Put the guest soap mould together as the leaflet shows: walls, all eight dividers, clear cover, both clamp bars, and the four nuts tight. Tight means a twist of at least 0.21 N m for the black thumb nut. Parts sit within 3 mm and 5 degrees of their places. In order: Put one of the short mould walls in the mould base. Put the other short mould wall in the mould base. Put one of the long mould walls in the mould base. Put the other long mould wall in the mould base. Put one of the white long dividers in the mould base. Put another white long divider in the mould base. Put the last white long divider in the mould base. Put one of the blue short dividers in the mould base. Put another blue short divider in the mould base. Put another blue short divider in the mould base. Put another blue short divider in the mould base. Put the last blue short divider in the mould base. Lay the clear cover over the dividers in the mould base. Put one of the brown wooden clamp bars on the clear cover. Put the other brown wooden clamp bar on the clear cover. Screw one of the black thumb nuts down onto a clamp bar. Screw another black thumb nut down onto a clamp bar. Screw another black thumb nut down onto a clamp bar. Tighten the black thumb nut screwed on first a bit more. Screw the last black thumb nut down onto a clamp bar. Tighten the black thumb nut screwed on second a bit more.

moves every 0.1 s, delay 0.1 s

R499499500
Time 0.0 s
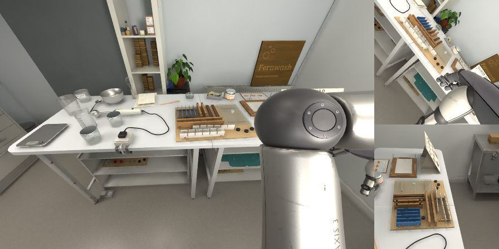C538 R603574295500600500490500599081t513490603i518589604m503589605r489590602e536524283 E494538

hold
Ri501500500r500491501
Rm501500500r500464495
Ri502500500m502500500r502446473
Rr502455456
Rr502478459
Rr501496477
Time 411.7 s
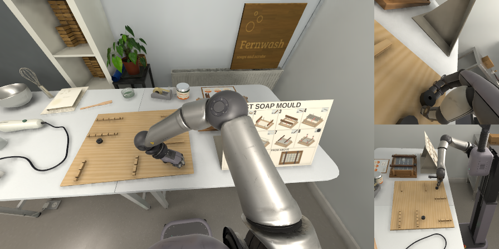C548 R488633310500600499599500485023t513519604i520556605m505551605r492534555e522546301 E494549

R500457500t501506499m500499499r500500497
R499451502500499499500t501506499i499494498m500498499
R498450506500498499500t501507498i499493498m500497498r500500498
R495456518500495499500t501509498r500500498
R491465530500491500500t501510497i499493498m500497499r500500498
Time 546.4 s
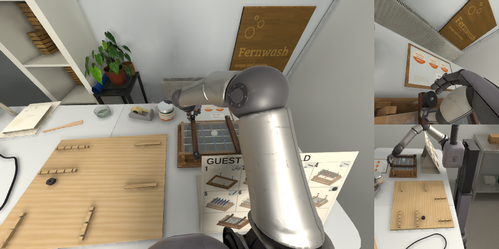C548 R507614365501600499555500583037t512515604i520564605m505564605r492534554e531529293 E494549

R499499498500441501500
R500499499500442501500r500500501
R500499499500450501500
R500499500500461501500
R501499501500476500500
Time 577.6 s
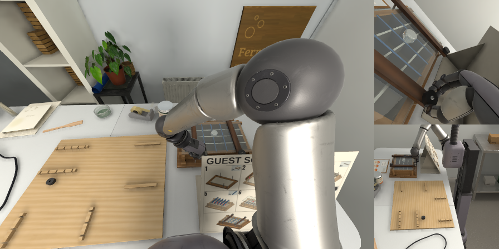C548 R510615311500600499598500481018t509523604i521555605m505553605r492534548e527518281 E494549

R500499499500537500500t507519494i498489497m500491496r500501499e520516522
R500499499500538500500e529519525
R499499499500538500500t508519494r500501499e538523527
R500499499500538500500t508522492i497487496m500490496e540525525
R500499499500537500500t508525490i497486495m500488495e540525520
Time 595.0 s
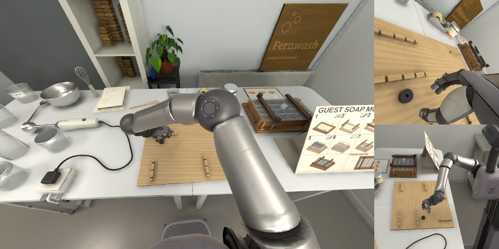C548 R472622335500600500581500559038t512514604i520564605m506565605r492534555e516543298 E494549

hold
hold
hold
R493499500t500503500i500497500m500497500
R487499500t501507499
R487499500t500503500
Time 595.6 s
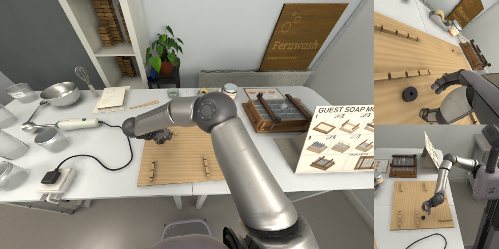C548 R471625335500600500581500558037t512514604i520564605m506564605r492534555e515545299 E494549

Rt501508499i500496500m500497500
Rt501516496i499491498m499492498r500500498
Rt500498500i501500500m500500501r500500501
Ri501503500m500502501r500500501
Rr500500501
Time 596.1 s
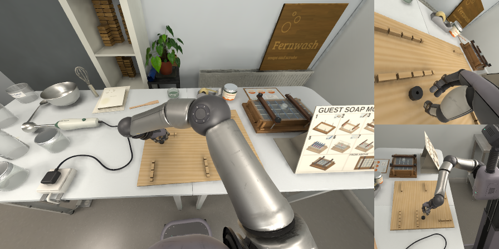C548 R468625335500600500581500558018t513527603i519556604m505558604r492534554e513547298 E494549

Rm500502500
R499500500
hold
hold
hold
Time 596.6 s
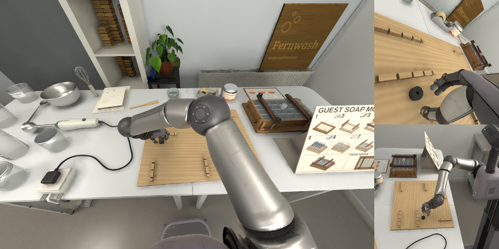C548 R468625335500600500581500558032t513517604i520561605m505561605r492534555e513547298 E494549

R501500500
hold
hold
hold
R499505504500501500500t500496500i500504500m500504500
R498510508500502500500
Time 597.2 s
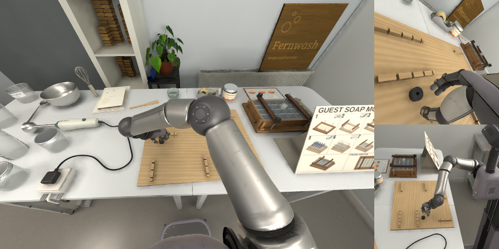C548 R468625336500600500581500558032t513517604i520561605m505562605r492534555e513547298 E494549

R498515510500502500500m500503500
R498516510500502500500
R499516506
R499515502
R500510500
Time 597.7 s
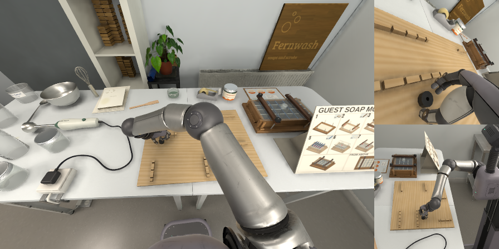C548 R468632340500600499583500556039t512513604i520565605m505565605r492534555e510553299 E494549

hold
hold
hold
Rt500504500i500496500m500496500
Rt500505500i500495500m500495500
Rm500495500
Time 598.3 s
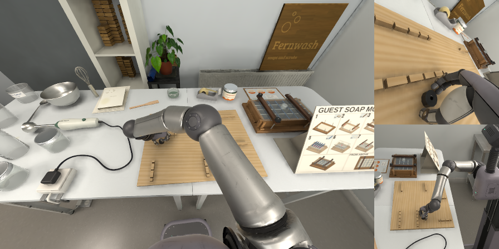C548 R468634340500600500583500556036t513515604i520564605m505563605r492534555e510554300 E494549

Rt500504500i500496500m500495500
Rt500503500i500496500m500495500
Rt500503500i500496500m500495500
Rt500503500i500496500m500495500
Rt500503500i500496500m500495500
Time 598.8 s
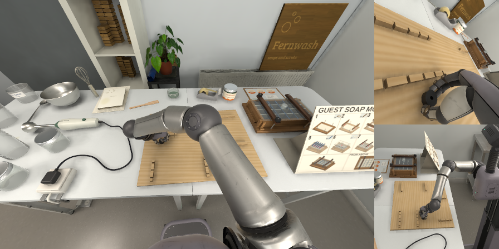C548 R468634340500600500583500556024t513520604i520557605m505556605r492534555e510554300 E494549

R500498499t500500501i499500500m500499500
R500489499t500506499i499498500m500498499r500500499
R500478499t501512497i499496499m500496498r500500498
R500464499t501515496i499494498m500494497r500500497
R500456498
R500450498t501514497i499492498m499491497r500500498
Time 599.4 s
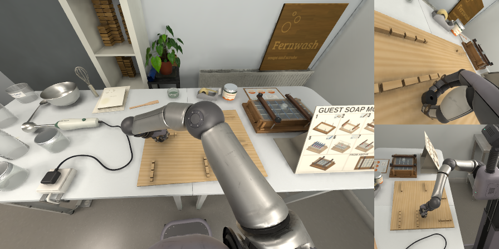C548 R468628340500600500583500556022t513522604i520556605m505555605r492534554e511551299 E494549

R500449499r500500498
R500455499t501514496r500500498
R500464499r500500498
R500478499
Rr500500498
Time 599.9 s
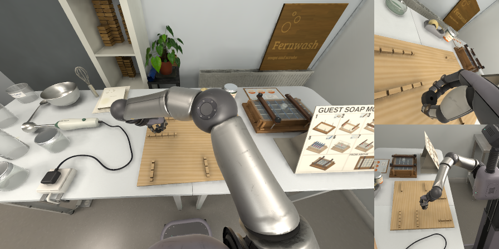C548 R468608340500600500583500556021t513521604i520555605m505554605r492534551e514541296 E494549

hold
hold
Rt500514496r500501499
R501500501500499500500
R505500505500496500500
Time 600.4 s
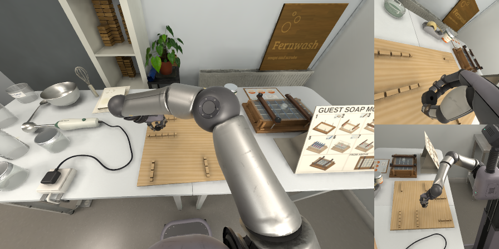C548 R468606340500600500583500556021t513521604i520555605m504554605r492534548e515540296 E494549

R512501511500491500500e511493500
R519501518500486500500r500501499e517487499
R527500523500481500500e523481497
R534499527501477500500e529478495
R541499529501473500500e534475492
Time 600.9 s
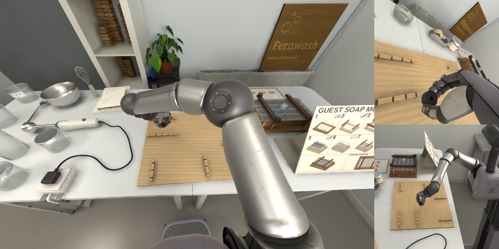C548 R475607346500600499571500570021t512521604i520555605m504554605r492535547e520537296 E494549

R547499530500469500500e537475489
R552498529500466500500e540475487
R556498527500464500500e543478486
R559497525500462500500e545481486
R559497521500463500500e545487487
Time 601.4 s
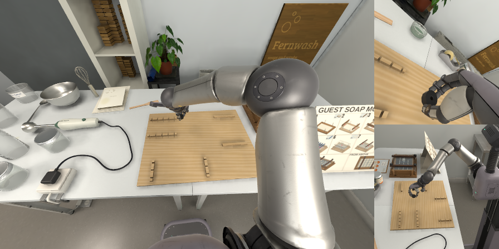C548 R495606359500600500531500595021t512521604i520555605m504553605r492536547e536527291 E494549

R555498517500466500500e544494489
R548499512500472500500e541500492
R540499509501477500500e538505495
R533498507501481500500e536508497
R528499505501484500500e533510498
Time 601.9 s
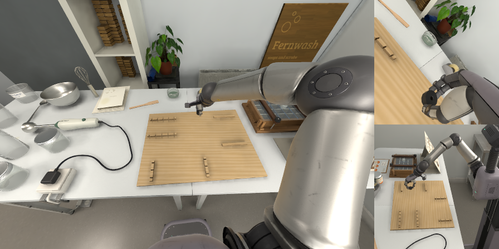C548 R517606366500600500487500599020t512521604i520555605m504553605r492536547e554524287 E494549

R524500504500486500500e529511498
R520500503500489500500e525511498
R516499502500491499500e520510499
R511499501500494499500e515507499
R506499500e509504499
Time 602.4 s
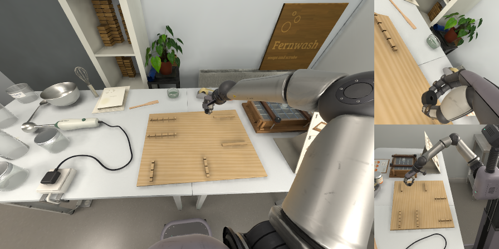C548 R527606367500600500469500595020t512521604i520555605m504553605r492536547e566529287 E494549

R502500499500498500500e504502499
hold
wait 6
R498499499
hold
hold
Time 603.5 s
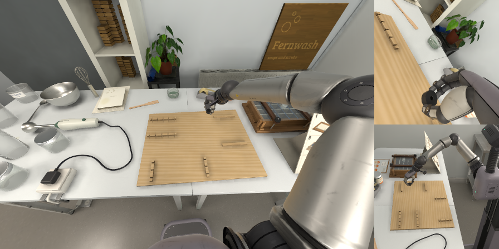C548 R528606368500600500467500594020t512521604i520555605m504553605r492536547e568530286 E494549

hold
hold
B500497500
B501489500
B502478499
B504467498
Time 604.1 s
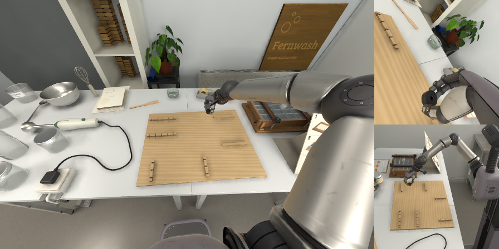C548 R528606368501600500467500594020t512521604i520555605m504553605r492536547e569530287 E494549

B505457498
B506448498
B506440498
B506435498
R501499499t502514497i498492498m501494498r499501500 B507431497
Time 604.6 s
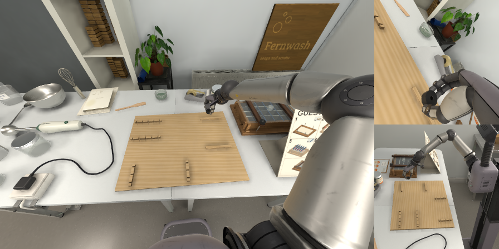C548 R528606367500600500467500594020t512521604i520555605m504553605r492536547e569530286 E494549

B507429497
B507429497
B507431497
Rt502510497i499494498m500496498 B507435497
B506440498
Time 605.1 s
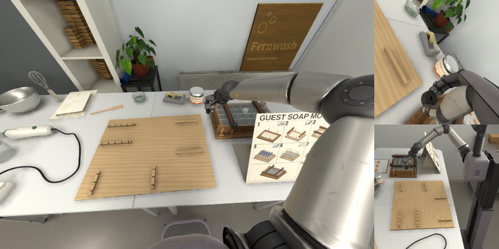C548 R528606367500600500467500594021t512521605i520556605m505553606r491536547e567530286 E494549

B505447498
B505455498
B504465499
B503476499
B501488499
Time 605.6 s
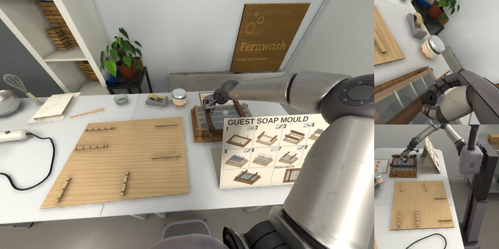C548 R527606367500600500467500594021t513521604i520556605m505553605r491536547e566529286 E494549

B502493500
B506488500
B514476500
B521464500
B526454500
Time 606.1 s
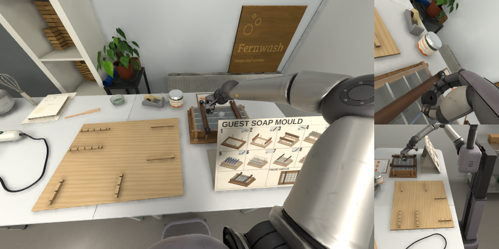C548 R529605368501600501467500594021t513521604i520556605m505553605r491536547e570530288 E494549

B529447500
B531443500
B532443500
B530446500
B527452500
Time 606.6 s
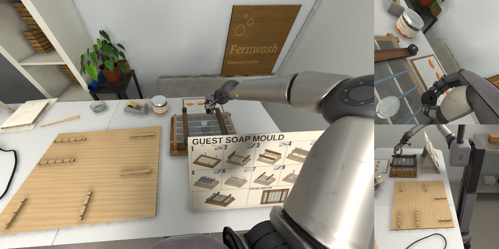C548 R528606368500600500467500594021t513521604i520556605m505553605r491537547e571530288 E494549

Rt500511498 B522460500
B516471500
B509483500
hold
hold
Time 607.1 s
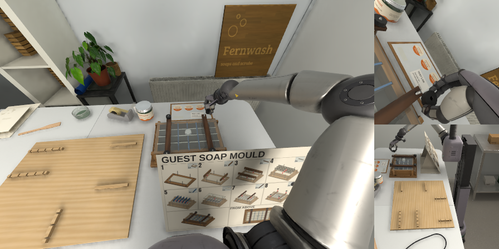C549 R527606367500600500467500594021t512521604i520555605m505554605r491537547e567529286 E494549

hold
hold
hold
hold
hold
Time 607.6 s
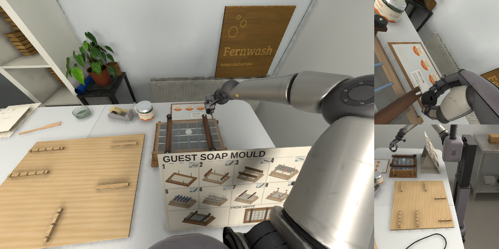C548 R528606367500600500467500594021t512521604i520555605m505554605r491537547e568530286 E494549

hold
hold
hold
R490499499500499500500
R481499499
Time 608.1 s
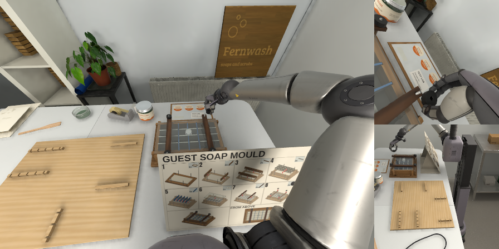C548 R528606368500600500467500594021t512521604i520555605m505554605r491537547e568530286 E494549

R475502498500498500500
R478505498
R486506498
hold
R498501499
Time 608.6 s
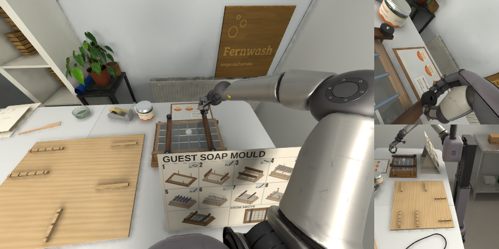C548 R521607367500600500465500594021t512521604i520555605m505554605r491537547e563529288 E494549

hold
Rt502511498i500495499
R500499500
R506501505
R512502509
